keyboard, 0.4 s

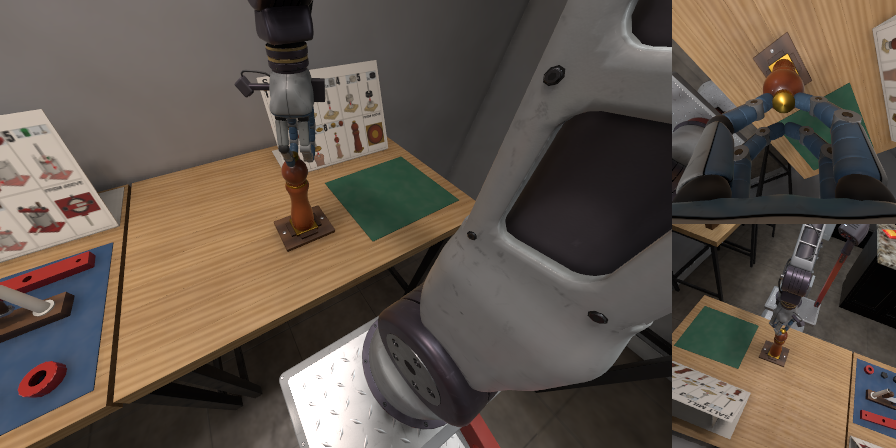R -71 251 401, 0 100 0, 4 0 100, 19, tips 19 -17 147, 18 18 146, -18 6 143, -18 -5 143. Camera 483, 0 76 65, 100 0 0

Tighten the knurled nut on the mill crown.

> a1 s5 e16 x15
